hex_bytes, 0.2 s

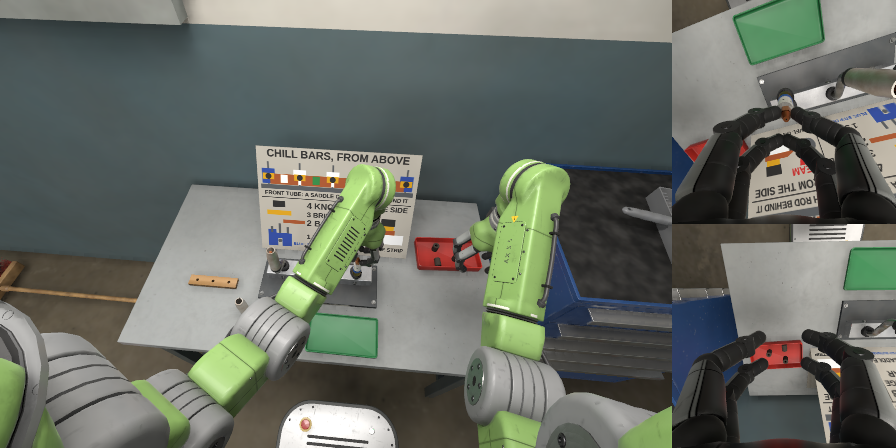R 316 625 332, 0 100 0, -100 0 8, 39, tips 18 -27 146, 18 28 146, -18 28 147, -18 -27 146. L 63 682 382, 0 100 0, -92 0 40, 9, tips 18 14 146, 18 -10 146, -18 -6 146, -18 5 146. Base. Head 5 55. Camera 1666, 0 82 57, 100 0 0

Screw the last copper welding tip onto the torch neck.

800800800800800800B0580080080080080080080080080080080080080D7D98017FE8059F5FFF800800800800800800800800800800800800800800800800800
